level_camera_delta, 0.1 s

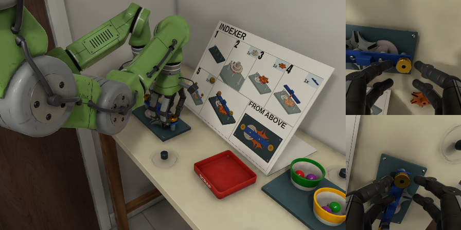R -24 509 748, -7 100 4, -57 -1 -82, 35, tips 19 -26 147, 18 25 146, -18 25 146, -18 -25 146. L -81 507 873, 10 99 8, -63 0 77, 35, tips 18 26 147, 18 -25 147, -18 -25 147, -18 25 147. Base. Camera 569, -1 56 83, 100 1 0

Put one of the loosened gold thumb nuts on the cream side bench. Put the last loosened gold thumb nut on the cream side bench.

R507499507501559500501t500501500i500501500m500501500r500499500 L503500492500559499499t500500500i500500500m500500500r500500500 B500500500
